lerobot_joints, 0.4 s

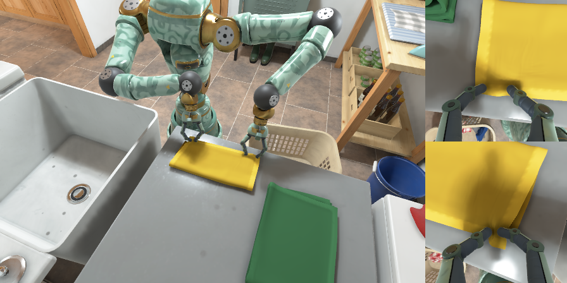R joints 76 -5 -83 101 45 -97 165, 346 160 860, 42 17 -89, 39 -92 1, 5, tips 0 -10 94, 0 6 93. L joints 25 108 -41 130 66 -42 140, 333 347 863, 46 3 -89, 7 -100 0, 23, tips 0 18 96, 0 -16 96. Torso joints 297. Camera 744 366 1405, -59 -21 -78, -35 94 2
{"right_j1.pos": 76.4, "right_j2.pos": -5.2, "right_j3.pos": -82.9, "right_j4.pos": 100.8, "right_j5.pos": 44.7, "right_j6.pos": -96.5, "right_j7.pos": 165.3, "right_grip.pos": 6, "right_thumb_x.pos": 0.0, "right_thumb_y.pos": -10.1, "right_thumb_z.pos": 93.6, "right_index_x.pos": 0.0, "right_index_y.pos": 6.2, "right_index_z.pos": 92.7, "left_j1.pos": 25.2, "left_j2.pos": 108.3, "left_j3.pos": -40.9, "left_j4.pos": 130.3, "left_j5.pos": 66.5, "left_j6.pos": -42.1, "left_j7.pos": 139.8, "left_grip.pos": 27, "left_thumb_x.pos": 0.0, "left_thumb_y.pos": 17.6, "left_thumb_z.pos": 96.2, "left_index_x.pos": 0.0, "left_index_y.pos": -16.0, "left_index_z.pos": 96.2, "t1.pos": 297.1}

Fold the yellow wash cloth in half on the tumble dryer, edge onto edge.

{"right_j1.pos": 76.4, "right_j2.pos": -5.9, "right_j3.pos": -82.9, "right_j4.pos": 100.0, "right_j5.pos": 44.6, "right_j6.pos": -96.5, "right_j7.pos": 165.3, "right_grip.pos": 0, "right_thumb_x.pos": 0.0, "right_thumb_y.pos": 0.7, "right_thumb_z.pos": 90.4, "right_index_x.pos": 0.0, "right_index_y.pos": -6.5, "right_index_z.pos": 87.6, "left_j1.pos": 25.0, "left_j2.pos": 107.6, "left_j3.pos": -40.7, "left_j4.pos": 130.7, "left_j5.pos": 65.6, "left_j6.pos": -42.9, "left_j7.pos": 140.7, "left_grip.pos": 12, "left_thumb_x.pos": 0.0, "left_thumb_y.pos": 11.5, "left_thumb_z.pos": 96.4, "left_index_x.pos": 0.0, "left_index_y.pos": -9.3, "left_index_z.pos": 96.6, "t1.pos": 296.9}
